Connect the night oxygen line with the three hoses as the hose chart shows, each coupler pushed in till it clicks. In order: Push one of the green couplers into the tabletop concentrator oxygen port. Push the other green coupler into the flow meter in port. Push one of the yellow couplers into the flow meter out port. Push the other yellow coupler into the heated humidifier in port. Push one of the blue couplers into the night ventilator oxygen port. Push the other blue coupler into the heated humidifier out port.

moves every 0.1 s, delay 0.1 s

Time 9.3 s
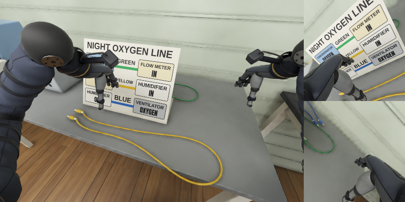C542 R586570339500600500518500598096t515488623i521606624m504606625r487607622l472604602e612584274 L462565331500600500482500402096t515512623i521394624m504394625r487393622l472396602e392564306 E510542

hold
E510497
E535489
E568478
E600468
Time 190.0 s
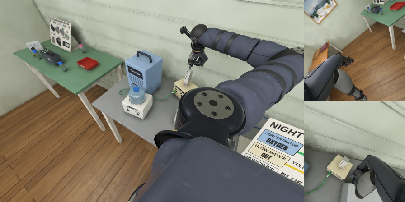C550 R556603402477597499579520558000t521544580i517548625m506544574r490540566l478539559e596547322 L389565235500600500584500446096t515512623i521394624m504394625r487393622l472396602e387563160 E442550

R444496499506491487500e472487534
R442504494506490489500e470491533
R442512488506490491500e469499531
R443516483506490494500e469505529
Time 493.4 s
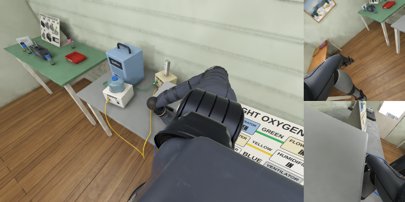C550 R533670349517596522579500439001t518535605i519557607m506545563r489543556l478542551e564578347 L389566235500600500584500446096t515512623i521394624m504394625r487393622l472396602e387563159 E442550

R499500496
hold
R499501495
hold
R499500495
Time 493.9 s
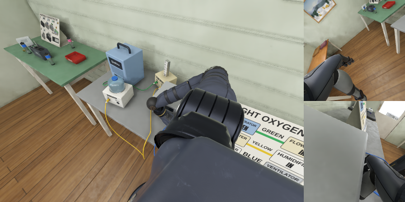C550 R532670349517596522580500439002t519534605i519557607m506545563r489543556l478542551e564578347 L389566235500600500584500446096t515512623i521394624m504394625r487393622l472396602e387563159 E442550

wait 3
R499500496t502512495i502488493
R500500497t500501500i500499500
Rt500498500i499501500
Rt500497500i499502499
Rt500496500i499503499
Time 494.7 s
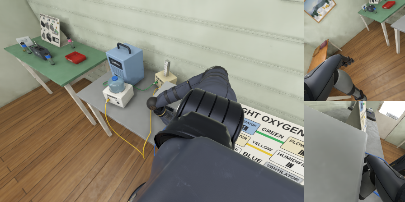C550 R532670349516596522580500439004t519533606i519559609m506545563r489543556l478542551e564578347 L389566235500600500584500446096t515512623i521394624m504394625r487393622l472396602e387563159 E442550

Rt499494501i499508499m500499503r500499502l500499501
Rt499493501i499507500m500499507r500498506l500499503
Rt499497500m500498507r500499504l500499503
Rt499501499m500499507r501497504l501499506
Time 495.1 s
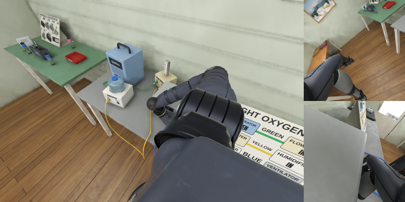C550 R532670348516596522579500439014t518526607i518566607m506544566r490542558l478541552e564578347 L389566235500600500584500446096t515512623i521394624m504394625r487393622l472396602e387563159 E442550

Rr501498504
Rm500500503r500499505l501499504
Rt500501500
R499496499
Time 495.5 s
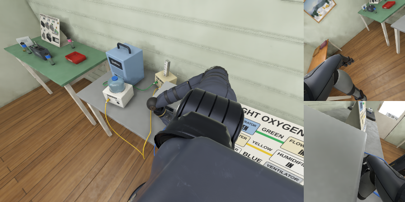C550 R532670348516596522579500439013t517527606i518567607m506543573r490540564l479540558e564578347 L389566235500600500584500446096t515512623i521394624m504394625r487393622l472396602e387563159 E442550

R498492497
R497487495
R496482492
R497480487
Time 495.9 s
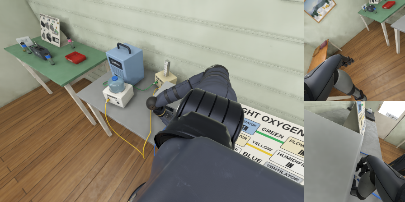C550 R531667347516596522579500439013t517527606i518567607m506543574r490540566l479539559e564576348 L389566235500600500584500446096t515512623i521394624m504394625r487393622l472396602e387563159 E442550

R499480484
R503484482
R506488483
R504494489
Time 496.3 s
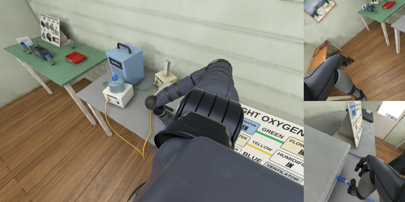C550 R531659341516596522579501439013t517527606i518567607m506543574r490540566l479539559e565570349 L389566235500600500584500446096t515512623i521394624m504394625r487393622l472396602e387563159 E442550

hold
hold
hold
hold
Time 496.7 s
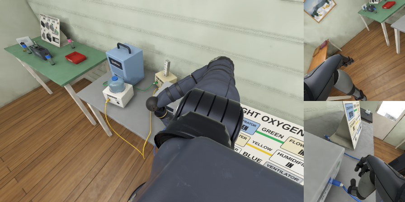C550 R532657338516596522579500439013t517527606i518567607m506543574r490540566l479539559e566569349 L389566235500600500584500446096t515512623i521394624m504394625r487393622l472396602e387563159 E442550

R509500494501500502500
R518499488502500503500
R525499485503499505500
R529499484504499507500
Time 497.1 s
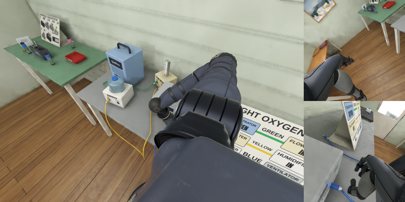C550 R536657335514596524579503439013t517527606i518567607m506543574r490540566l479539559e567564350 L389566235500600500584500446096t515512623i521394624m504394625r487393622l472396602e387563159 E442550

R531499486504499507500
R531499490503499507500
R532499500502500506500
R533499511501502506500
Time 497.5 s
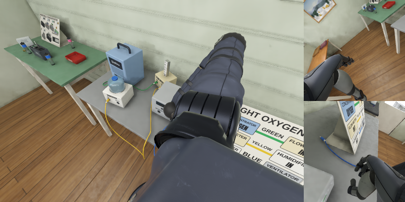C550 R548657330504595530580515441013t517527606i518567608m506543574r490540566l479539559e565547352 L389566235500600500584500446096t515512623i521394624m504394625r487393622l472396602e387563159 E442550

R534500520501502506500i500499500
R533501525501502505500
R531501526500503503500
R528500526499505501500
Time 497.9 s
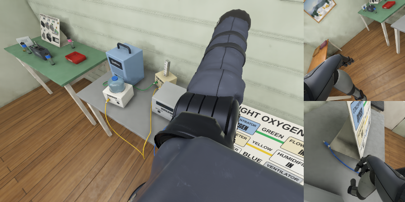C550 R563657337497595532576523440012t517528606i518566608m506543574r490540566l479539559e560532353 L389566235500600500584500446096t515512623i521394624m504394625r487393622l472396602e387563159 E442550

R526501527499507499500
R526502527499507498500
R525503524499506498500
R524504518498506498500
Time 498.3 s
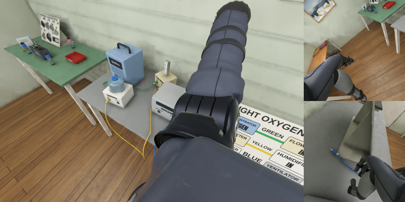C550 R575658349500595531571522433012t517528606i518566607m506543574r490540566l479539559e558529353 L389566235500600500584500446096t515512623i521394624m504394625r487393622l472396602e387563159 E442550

R525506512497506497500
R528508508497505495500
R532512504496504494500
R534515501496504494500
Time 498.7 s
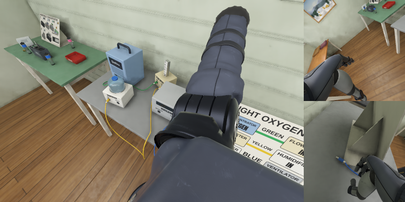C550 R587660355507596527565516426012t517528606i518566607m506543574r490540566l479539559e559533353 L389566235500600500584500446096t515512623i521394624m504394625r487393622l472396602e387563159 E442550

R530515498497503495500
R522511498498502496500
R512505498
R504501499500501499500
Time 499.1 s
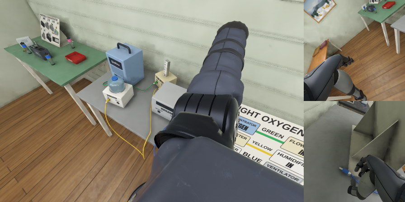C550 R599666354515596522563508422012t517528606i518566607m506543574r490540566l479539559e564542352 L389566235500600500584500446096t515512623i521394624m504394625r487393622l472396602e387563159 E442550

hold
hold
R504506502497501499500
R510512503495503499500
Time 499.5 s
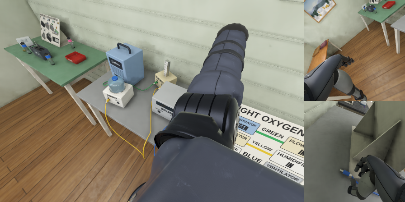C550 R601667354516596522562507422012t517528606i518566607m506543574r490540566l479539559e564542352 L389566235500600500584500446096t515512623i521394624m504394625r487393622l472396602e387563159 E442550

R512515503494504499500
R511514502494503499500
R507509501497502499500
hold
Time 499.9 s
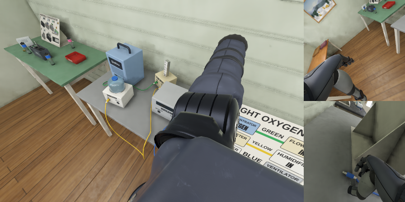C550 R605672355518597513559500419012t517528606i518566607m506543574r490540566l479539559e568551350 L389566235500600500584500446096t515512623i521394624m504394625r487393622l472396602e387563159 E442550

hold
R499499499
hold
R501502500
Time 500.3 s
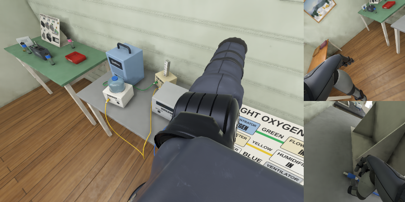C550 R606673355519597512558499418012t517528606i518566607m506543574r490540566l479539559e568552350 L389566235500600500584500446096t515512623i521394624m504394625r487393622l472396602e387563159 E442550

R501505500
R501506500
R501505501
R501505501
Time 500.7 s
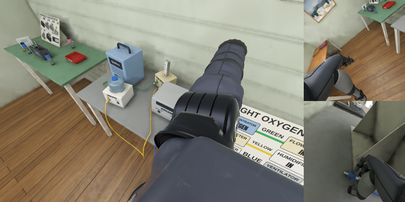C550 R606675355519597512558498418012t517528606i518566607m506543574r490540566l479539559e569554350 L389566235500600500584500446096t515512623i521394624m504394625r487393622l472396602e387563159 E442550

R501505500
hold
R500501501
R500502501
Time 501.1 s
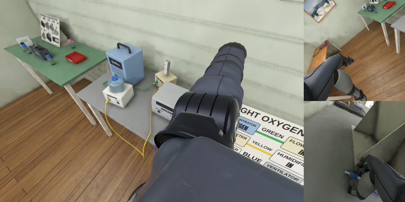C550 R607677355519597512558498418012t517528606i518566607m506543574r490540566l479539559e569556349 L389566235500600500584500446096t515512623i521394624m504394625r487393622l472396602e387563159 E442550

hold
R500501500
R500502500
hold
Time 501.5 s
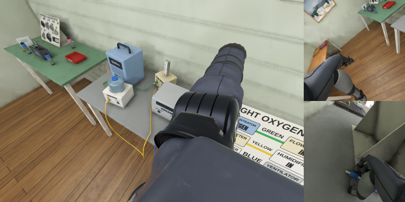C550 R607677355519597512558499418012t517528606i518566607m506543574r490540566l479539559e569556349 L389566235500600500584500446096t515512623i521394624m504394625r487393622l472396602e387563159 E442550

R500502500
R500502500
R500502499
hold
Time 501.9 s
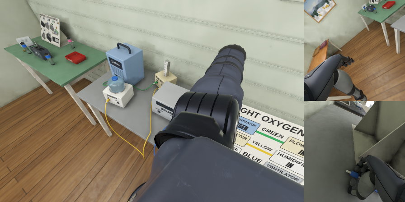C550 R607678355519597512558499418012t517528606i518566607m506543574r490540566l479539559e570558349 L389566235500600500584500446096t515512623i521394624m504394625r487393622l472396602e387563159 E442550

R500501500
hold
R499502500
R500500500
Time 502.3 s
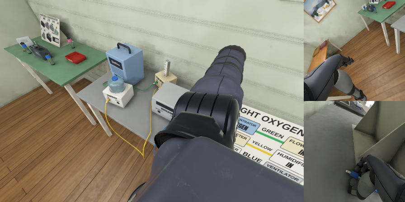C550 R607679355519597512558498418012t517528606i518566607m506543574r490540566l479539559e570558349 L389566235500600500584500446096t515512623i521394624m504394625r487393622l472396602e387563159 E442550

Ri499500501
hold
hold
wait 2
Rt500505500i500495500
